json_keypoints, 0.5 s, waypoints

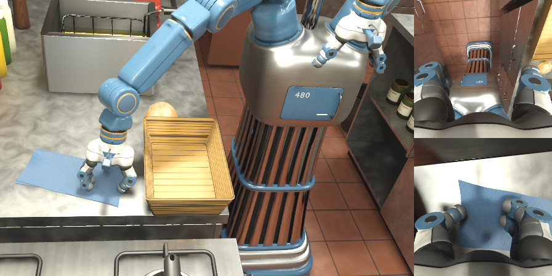R 519 -620 25, 26 -12 -96, -17 -98 8, 52, tips 0 -37 114, 15 37 116, -15 38 117. L 440 -78 338, 0 0 -100, 0 -100 0, 115, tips 0 72 116, 15 -71 117, -15 -71 117. Camera 1312 -578 825, -76 17 -63, 12 98 12
{"right": {"points": [488.5, -605.5, 139.9, 525.8, -584.8, 22.1, 513.2, -655.5, 27.7], "thumb": [0.0, -36.9, 114.2], "index": [15.1, 37.2, 116.4], "middle": [-15.0, 38.2, 116.7]}, "left": {"points": [440.2, -77.5, 457.9, 440.1, -144.9, 338.0, 440.2, -10.3, 337.9], "thumb": [0.0, 72.0, 115.6], "index": [15.2, -70.6, 117.3], "middle": [-15.2, -70.6, 117.3]}}

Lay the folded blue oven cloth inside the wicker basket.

{"right": {"points": [487.0, -607.2, 136.4, 523.1, -591.7, 18.6, 512.1, -654.3, 24.3], "thumb": [0.0, -33.9, 116.1], "index": [15.1, 32.2, 116.4], "middle": [-14.8, 33.8, 117.5]}, "left": {"points": [440.6, -78.2, 457.8, 440.5, -145.5, 337.8, 440.7, -10.9, 337.9]}}
